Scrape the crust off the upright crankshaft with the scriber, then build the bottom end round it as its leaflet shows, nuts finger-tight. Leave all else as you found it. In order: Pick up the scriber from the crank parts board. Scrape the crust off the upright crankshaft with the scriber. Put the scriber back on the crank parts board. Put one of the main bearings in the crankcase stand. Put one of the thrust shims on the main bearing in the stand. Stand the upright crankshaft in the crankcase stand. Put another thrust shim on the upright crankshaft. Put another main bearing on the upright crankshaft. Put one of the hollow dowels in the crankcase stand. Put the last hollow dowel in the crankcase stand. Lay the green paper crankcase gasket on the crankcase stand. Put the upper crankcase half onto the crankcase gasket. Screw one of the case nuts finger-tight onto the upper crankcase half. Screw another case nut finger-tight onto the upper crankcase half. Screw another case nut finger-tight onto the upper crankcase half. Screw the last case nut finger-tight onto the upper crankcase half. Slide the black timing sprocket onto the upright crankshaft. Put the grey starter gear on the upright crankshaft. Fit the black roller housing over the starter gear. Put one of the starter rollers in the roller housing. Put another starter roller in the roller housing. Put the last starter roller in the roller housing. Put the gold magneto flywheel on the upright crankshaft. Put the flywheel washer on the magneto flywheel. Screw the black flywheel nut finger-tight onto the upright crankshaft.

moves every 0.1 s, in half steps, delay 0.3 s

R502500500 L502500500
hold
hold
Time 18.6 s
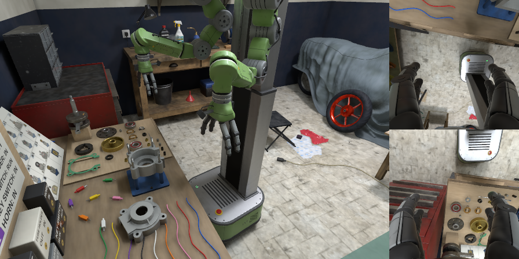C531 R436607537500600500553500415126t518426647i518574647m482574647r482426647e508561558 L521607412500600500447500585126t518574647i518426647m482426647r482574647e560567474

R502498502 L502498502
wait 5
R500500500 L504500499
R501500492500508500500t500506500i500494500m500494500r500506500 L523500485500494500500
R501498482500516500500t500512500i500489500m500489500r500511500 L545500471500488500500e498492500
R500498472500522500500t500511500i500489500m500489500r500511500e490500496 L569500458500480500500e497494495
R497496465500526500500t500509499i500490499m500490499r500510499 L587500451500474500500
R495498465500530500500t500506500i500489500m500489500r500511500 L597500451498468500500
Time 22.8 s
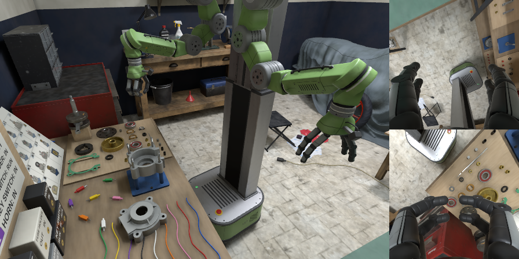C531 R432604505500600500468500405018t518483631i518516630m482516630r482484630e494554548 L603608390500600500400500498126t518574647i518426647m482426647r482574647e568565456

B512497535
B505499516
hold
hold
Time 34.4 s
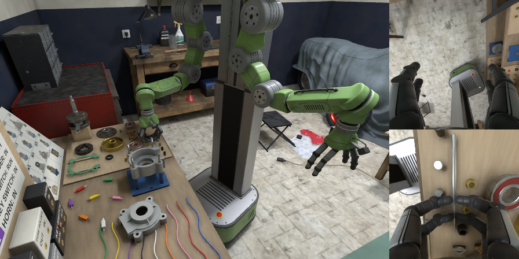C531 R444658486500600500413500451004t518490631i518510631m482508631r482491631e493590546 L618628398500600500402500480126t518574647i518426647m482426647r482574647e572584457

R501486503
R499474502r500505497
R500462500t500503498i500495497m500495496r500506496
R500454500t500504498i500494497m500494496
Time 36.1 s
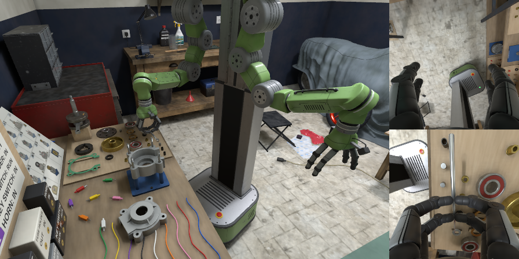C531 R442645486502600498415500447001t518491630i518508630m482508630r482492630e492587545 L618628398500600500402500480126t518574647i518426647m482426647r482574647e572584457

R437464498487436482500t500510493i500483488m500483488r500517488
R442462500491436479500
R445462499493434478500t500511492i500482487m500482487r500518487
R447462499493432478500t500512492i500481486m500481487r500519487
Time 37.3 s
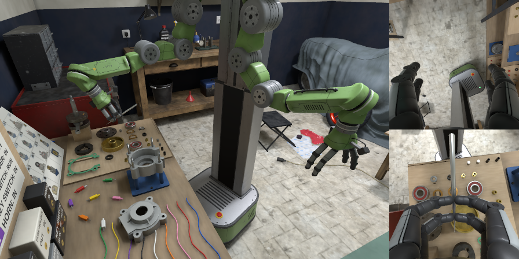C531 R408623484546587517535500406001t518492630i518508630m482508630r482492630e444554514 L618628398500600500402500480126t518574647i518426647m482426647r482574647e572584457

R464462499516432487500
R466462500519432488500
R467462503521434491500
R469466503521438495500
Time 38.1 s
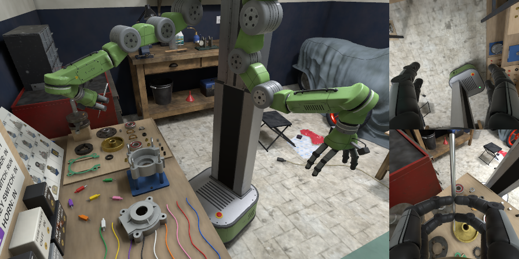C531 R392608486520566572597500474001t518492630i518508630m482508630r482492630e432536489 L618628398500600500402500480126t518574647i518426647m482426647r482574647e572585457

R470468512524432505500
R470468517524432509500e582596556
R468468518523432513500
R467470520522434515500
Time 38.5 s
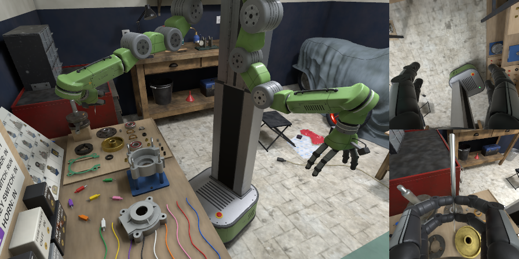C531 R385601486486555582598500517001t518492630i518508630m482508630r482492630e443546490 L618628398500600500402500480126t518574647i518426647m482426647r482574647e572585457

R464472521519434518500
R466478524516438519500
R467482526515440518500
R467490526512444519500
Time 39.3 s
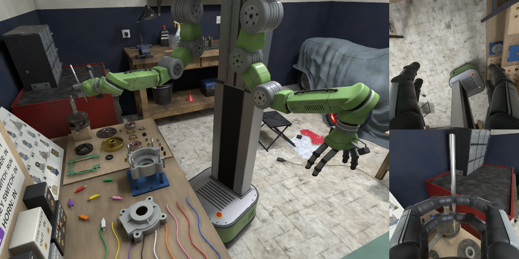C531 R369590492415525546547499588001t518492630i518508630m482508630r482492630e473576522 L618628398500600500402500480126t518574647i518426647m482426647r482574647e572585457

R490530526501460515500
R492534527499462515500
R495540526499462515500 Le500494500
R498544523497468514500
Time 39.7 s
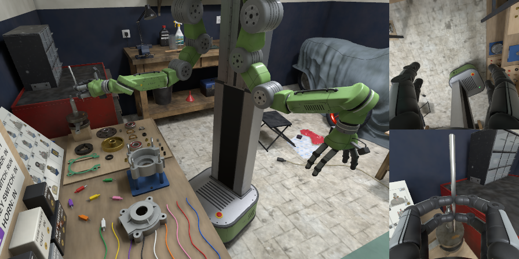C531 R364593496403513518518499598001t518492630i518508630m482508630r482492630e483582536 L618628398500600500402500480126t518574647i518426647m482426647r482574647e572585457

R501550520496480511500
R500540513497490508500
R500520506
hold
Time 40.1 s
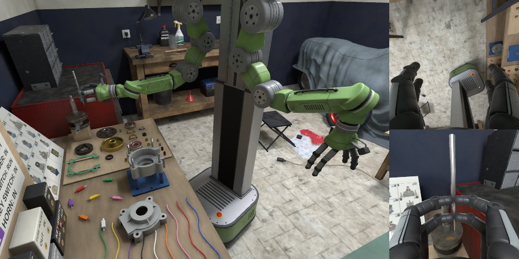C531 R362600500400503493493499600001t518492630i518508630m482508630r482492630e490588544 L618628399500600500402500480126t518574647i518426647m482426647r482574647e572584457

hold
hold
R496506500
R492512499
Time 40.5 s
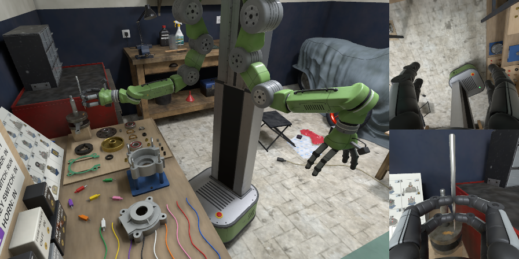C531 R362605501401500489489500599001t518492630i518508630m482508630r482492630e492591544 L618628398500600500402500480126t518574647i518426647m482426647r482574647e572584457

R492514499
R496512500
R499510502
R501508503
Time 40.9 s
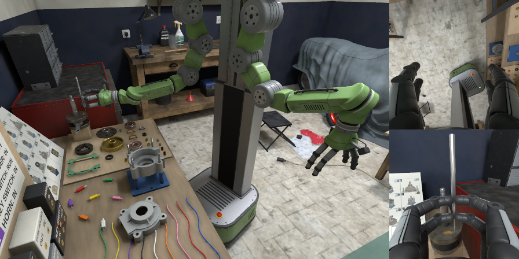C531 R362607501401500489489500599001t518492630i518508630m482508630r482492630e491592544 L618628399500600500402500480126t518574647i518426647m482426647r482574647e572584457

hold
Rt500515489i500476481m500477483
hold
hold
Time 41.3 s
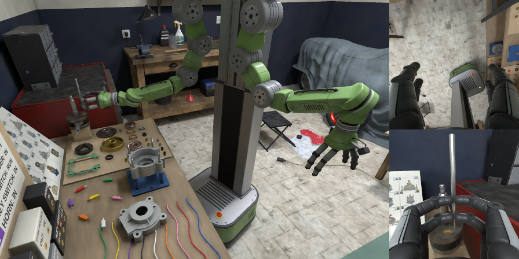C531 R361609501401500489489500599001t518492630i518508630m482508630r482492630e490593543 L618628398500600500402500480126t518574647i518426647m482426647r482574647e572584457

R502504488
R504504472
R505504463
R503504469
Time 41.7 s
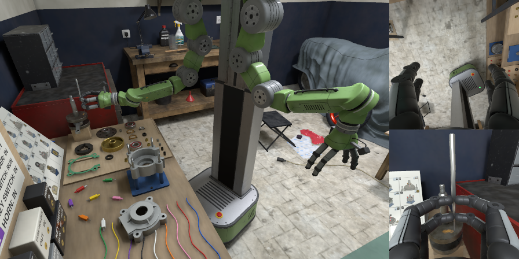C531 R361609501401500489489500599001t519492630i518508630m482508630r482492630e490593543 L618628398500600500402500480126t518574647i518426647m482426647r482574647e572584457

R500504494
R499504521
R498504535
R498504535
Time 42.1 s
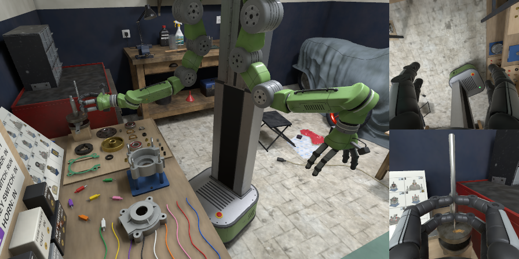C531 R362609494401500489489500599001t519492630i518508630m482508630r482492630e488592542 L618628398500600500402500480126t518574647i518426647m482426647r482574647e572584457

R500504511
R502504484
R502504465
R504504467
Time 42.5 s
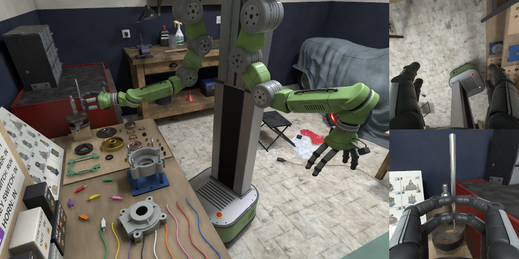C531 R361609500401500489489500599001t519492630i518508630m482507630r482492631e489593543 L618628398500600500402500480126t518574647i518426647m482426647r482574647e572584457

R501504492
R499504521
R496504539
R496504539
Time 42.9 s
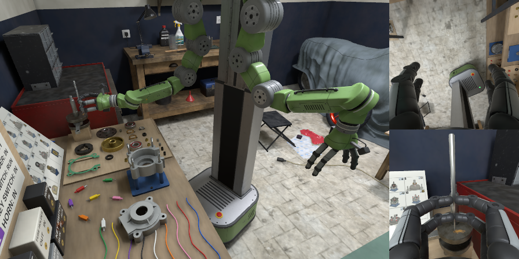C531 R362609494401500489489500599000t519492630i518508630m482508630r482492631e487592542 L618628398500600500402500480126t518574647i518426647m482426647r482574647e572584457

R500504513
R503504482
R503504463
R504504465
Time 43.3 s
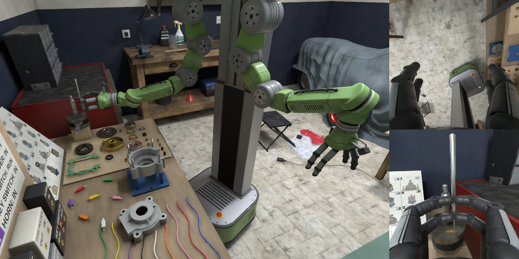C531 R361609500401500489489500599000t519492630i518508630m482507630r482492631e489593543 L618628398500600500402500480126t518574647i518426647m482426647r482574647e572584457

R501504492
R498504523
R495504541
R496504539
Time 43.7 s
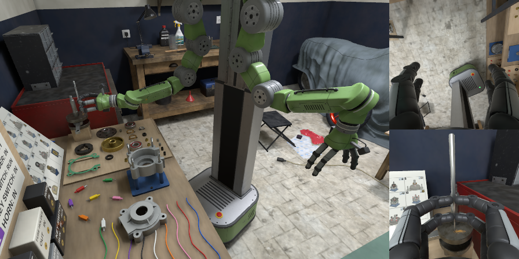C531 R361609494401500489489500599000t519492630i518508630m482508630r482492631e487592541 L618628398500600500402500480126t518574647i518426647m482426647r482574647e572584457

R500504513
R503504482
R503504463
R503504463
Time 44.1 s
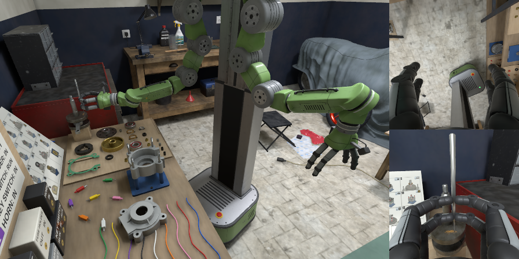C531 R361609500401500489489500599000t519492630i518508630m482507630r482492631e489592543 L618628398500600500402500480126t518574647i518426647m482426647r482574647e572584457

R501504492
R500504523
R497504544
R497504544
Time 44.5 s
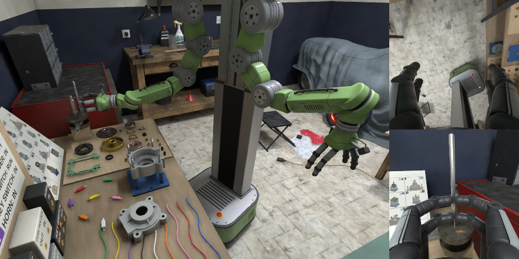C531 R361609493401500489489500599000t519492630i518508630m482508630r482492631e487592541 L618628398500600500402500480126t518574647i518426647m482426647r482574647e572584457

R499504515
R503504482
R504504461
R503504463
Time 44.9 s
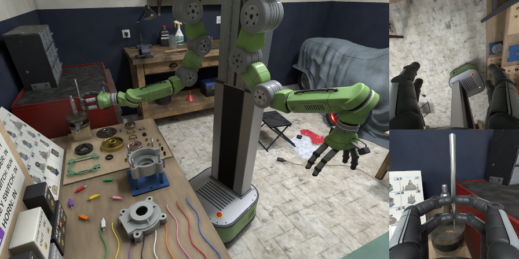C531 R361609500401500489489500599000t519492630i518508630m482507630r482492631e489592543 L618628398500600500402500480126t518574647i518426647m482426647r482574647e572584457

R501504492
R497504525i500478483m500477481r500524480
R497504544
R497504544
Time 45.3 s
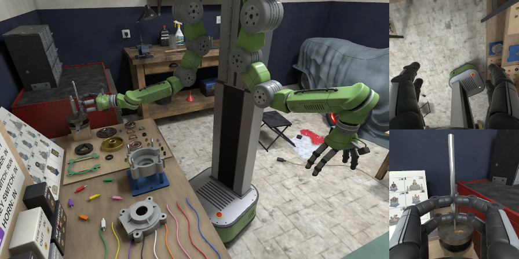C531 R361609494401500489489500599000t519491630i518507629m482508631r482492631e487592541 L618628398500600500402500480126t518574647i518426647m482426647r482574647e572584457

R499504515
R503504480
R505504459
R503504456
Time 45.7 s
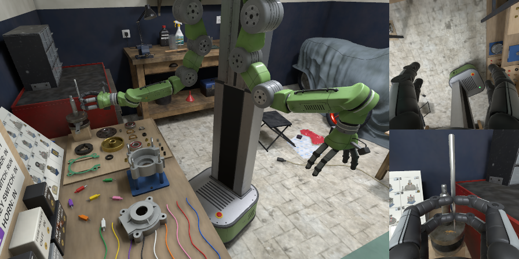C531 R360609500401500489489500599000t519492630i518508629m482507631r482492631e489592543 L618628398500600500402500480126t518574647i518426647m482426647r482574647e572584457

R502504471
hold
hold
hold
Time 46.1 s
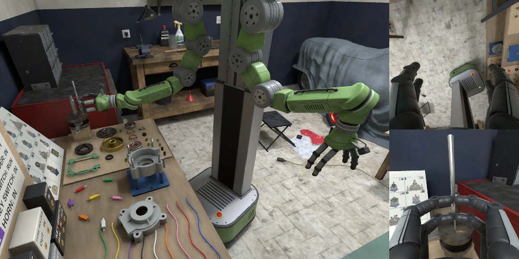C531 R361609493401500489489500599000t519492630i518508629m482508631r482492631e487592541 L618628398500600500402500480126t518574647i518426647m482426647r482574647e572584457

R499504521
R496504539
R496504550
R497504544
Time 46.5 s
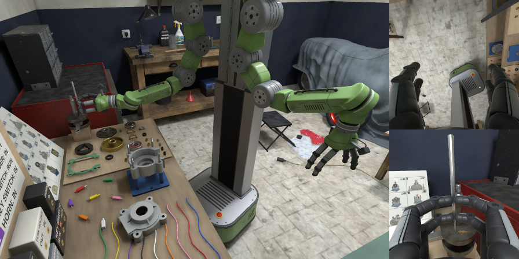C531 R361609492401500489489500599000t519492630i518508629m482507631r482492631e486592541 L618628399500600500402500480126t518574647i518426647m482426647r482574647e572584457

R499504515
R503504480
R505504459
R504504461
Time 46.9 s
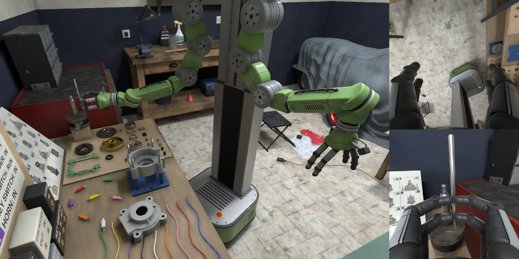C531 R360609500401500489489500599000t519492630i518508630m482507631r482492631e489592543 L618628398500600500402500480126t518574647i518426647m482426647r482574647e572584457

R500504489
R497504525
R496504545
R496504545
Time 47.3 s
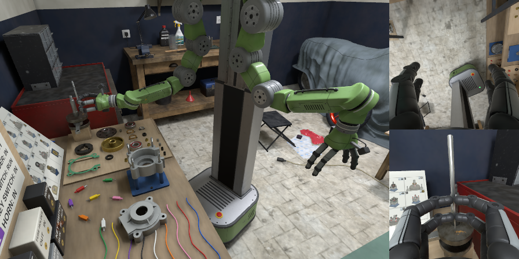C531 R361609494401500489489500599000t519492630i518508629m482508631r482492630e487592541 L618628398500600500402500480126t518574647i518426647m482426647r482574647e572584457

R499504515i500478484r500523481
R503504480
R505504459
R505504459
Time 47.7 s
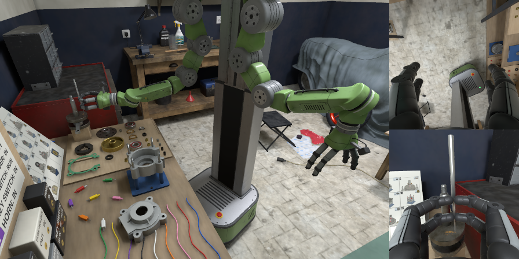C531 R360609500401500489489500599000t519492630i518508629m482507631r482492631e488592543 L618628398500600500402500480126t518574647i518426647m482426647r482574647e572584457

R502504490
R497502525
R496502545t500511492
R496502545
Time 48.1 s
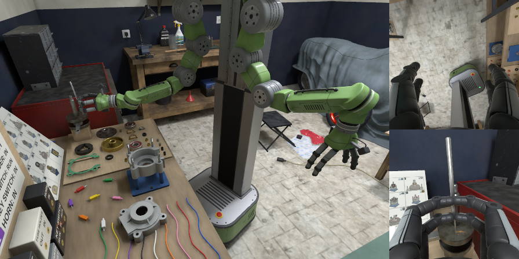C531 R361609493401500489489500599000t519495627i518504628m482507630r482492631e486592541 L618628398500600500402500480126t518574647i518426647m482426647r482574647e572584457

R499504515
R501502479
R505502459
R505502459
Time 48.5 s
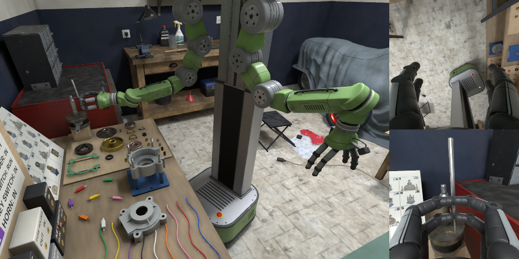C531 R360609501401500489489500599000t519495627i518505628m482507630r482492631e488592543 L618628399500600500402500480126t518574647i518426647m482426647r482574647e572584457

R502502490
R497502525
R496502545
R496502545
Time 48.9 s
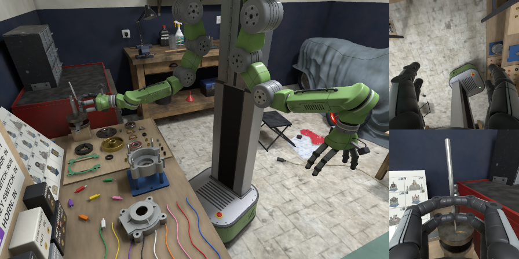C531 R361609493401500489489500599000t519495627i518505628m482507630r482492631e486592541 L618628398500600500402500480126t518574647i518426647m482426647r482574647e572584457

R499502515
R501502479
R505502459
R504502461
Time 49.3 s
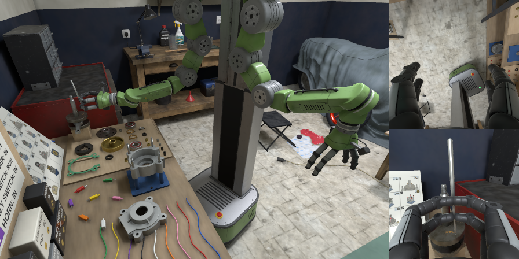C531 R360609500401500489489500599000t519495627i518505628m482507630r482492631e488592542 L618628399500600500402500480126t518574647i518426647m482426647r482574647e572584457

R501502492
R497502526
R495502547
R496502545
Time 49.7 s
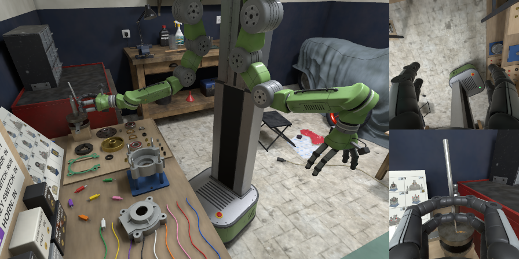C531 R360609493401500489489500599000t519495627i518505628m482507630r482492631e486592541 L618628398500600500402500480126t518574647i518426647m482426647r482574647e572584457

R499502515
R501502479
R504502461
R504502461
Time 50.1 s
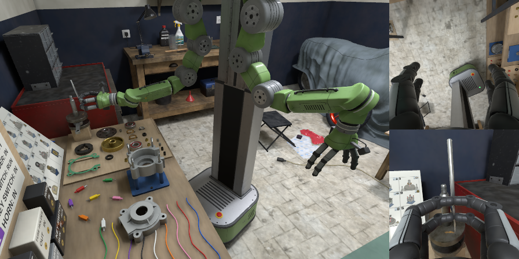C531 R360609500401500489489500599000t519495627i518505628m482507630r482492631e488592542 L618628399500600500402500480126t518574647i518426647m482426647r482574647e572584457

R501502492
R497502526
R495502547
R495502549
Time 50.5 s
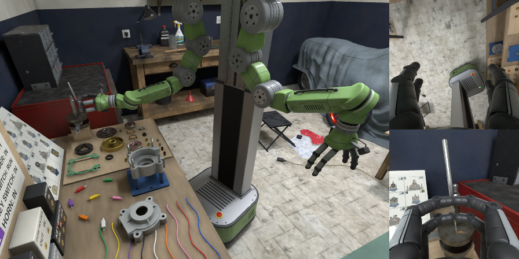C531 R360609493401500489489500599000t519495627i518505628m482507630r482492631e486592541 L618628398500600500402500480126t518574647i518426647m482426647r482574647e572584457

R498502533
hold
R500502506500500500500
R499502504
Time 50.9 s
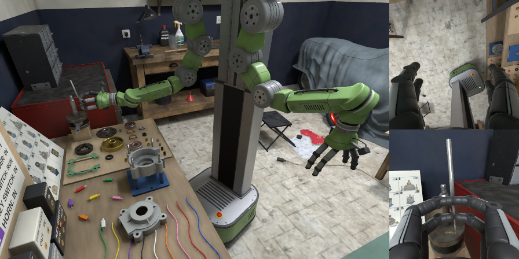C531 R359609501401500489489500599000t519495627i518505628m482507630r482492631e488592542 L618628398500600500402500480126t518574647i518426647m482426647r482574647e572584457

hold
R499500504
R500492504
R499484504
R499484504
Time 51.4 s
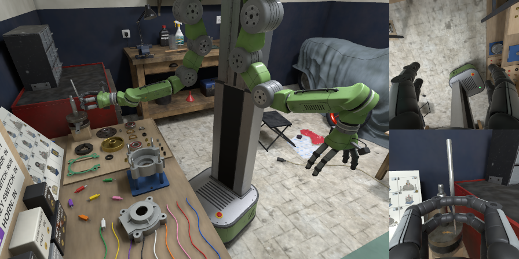C531 R359609501401500489489500599000t519495627i518505628m482507630r482492630e489592543 L618628398500600500402500480126t518574647i518426647m482426647r482574647e572584457

hold
hold
hold
R520486499
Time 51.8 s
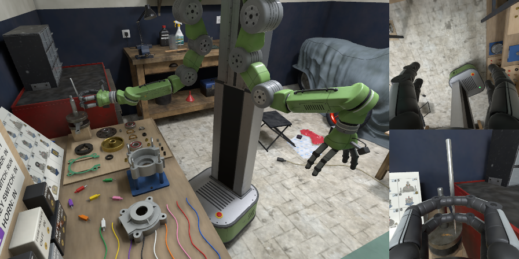C531 R359607502401500489489500599000t519495627i518505628m482507630r482492631e489591543 L618628398500600500402500480126t518574647i518426647m482426647r482574647e572584457

R541474494
R557476479500504494500
R563486463500506487500
R562496455501506479500
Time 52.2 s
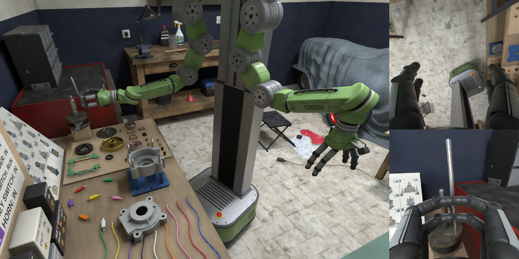C531 R362605501401500489489500599000t519495627i518505628m482507630r482492631e490591543 L618628398500600500402500480126t518574647i518426647m482426647r482574647e572584457

R560506452502508473500
R561514450502508467500
R564520449502508460500
R566526448501510456500
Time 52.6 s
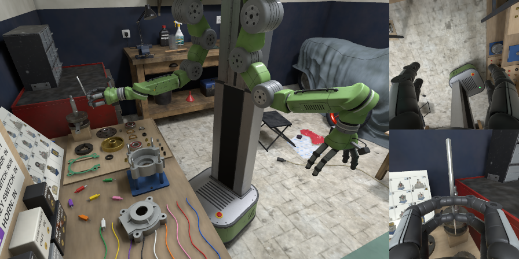C531 R374603494401511493493500600000t519495627i518505628m482507630r482492631e495585547 L618628399500600500402500480126t518574647i518426647m482426647r482574647e572584457

R569532447501512451500
R571538447500512449500
R573542448498512448500
R573544452497512445500
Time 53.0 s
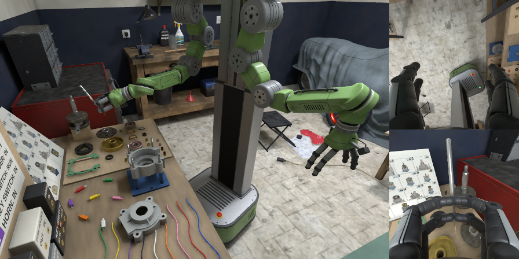C531 R388609483408538500500500600000t519495627i518505628m482507630r482492631e493580546 L618628398500600500402500480126t518574647i518426647m482426647r482574647e572584457

R572544454497512445500
R574544457494512447500
R575544459494512449500
R576544462492510452500
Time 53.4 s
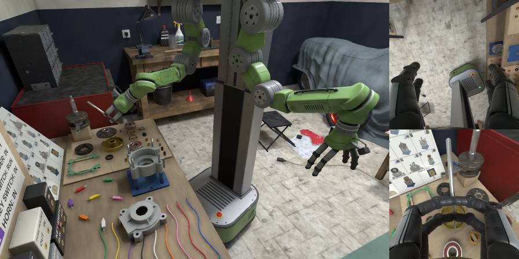C531 R404618473428569506508500600000t519495627i518505628m482507630r482492631e488575537 L618628398500600500402500480126t518574647i518426647m482426647r482574647e572584457

R575544464491510454500
R579544465493510457500
R578540467492510459500
R577540471492508465500
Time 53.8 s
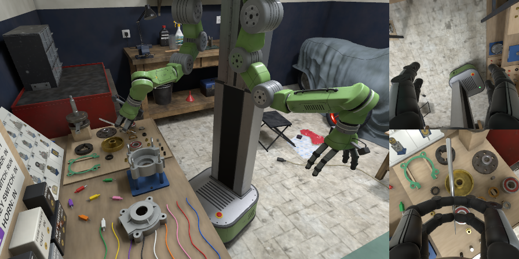C531 R421628464455589507515500599000t519495627i518505628m482507630r482492631e484573529 L618628398500600500402500480126t518574647i518426647m482426647r482574647e572584457

R572536473492508469500
R558534481495506479500
R538528489497504486500
R518516496
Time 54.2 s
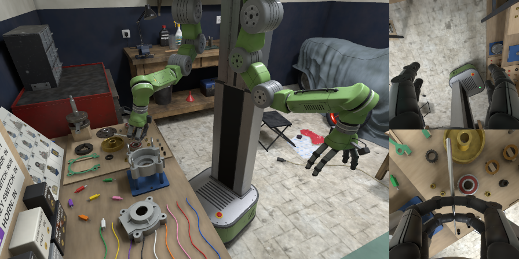C531 R438638457481598504521500598000t519495627i518505628m482507630r482492631e482573524 L618628398500600500402500480126t518574647i518426647m482426647r482574647e572584457

hold
R499500502498500499500
hold
hold
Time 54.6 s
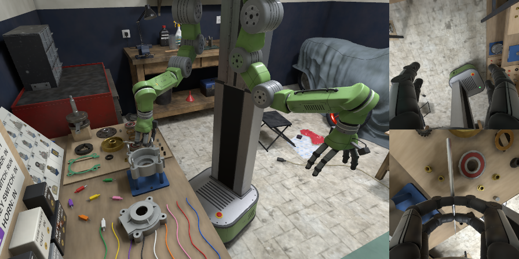C531 R445642454489599503524500597000t519495627i518505628m482507630r482492631e483575523 L618628398500600500402500480126t518574647i518426647m482426647r482574647e572584457

R499516502
R499534502
R500544504
R499544502
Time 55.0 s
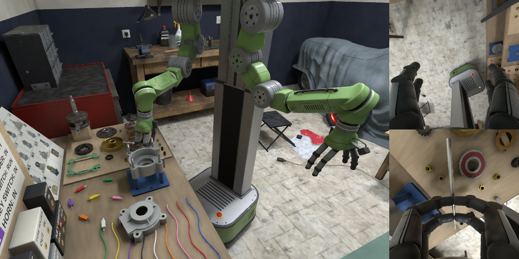C531 R445643454490599502524500597000t519495627i518505628m482507630r482492631e483575523 L618628398500600500402500480126t518574647i518426647m482426647r482574647e572584457

R499542502
R499534502
R500526504
R500518504
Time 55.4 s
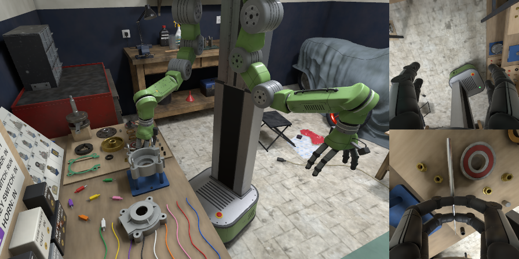C531 R445652454490599503524500597000t519495627i518505628m482507630r482492631e482578522 L618628398500600500402500480126t518574647i518426647m482426647r482574647e572584457

R501508503
hold
hold
Rt500509494i500483488m500479484r500521484
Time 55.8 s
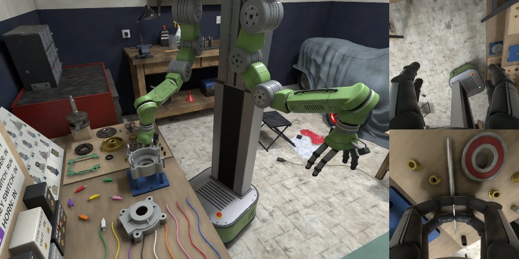C531 R445657454490599503524500597000t519495627i518505628m482507630r482492631e482579522 L618628398500600500402500480126t518574647i518426647m482426647r482574647e572584457

Rt500502498i500493495m500490492r500511491
Rt500493502i500505501m500503499r500498498
Rt500491503i500510503m500508500r500493500
Ri500510503m500508501r500492501
Rt500496502
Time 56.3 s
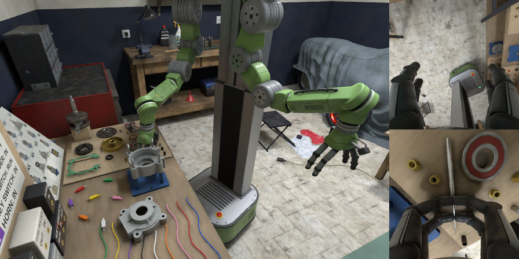C531 R445657454490599502524500597000t519494627i518505628m482507630r482492630e482580522 L618628398500600500402500480126t518574647i518426647m482426647r482574647e572584457

hold
hold
hold
hold
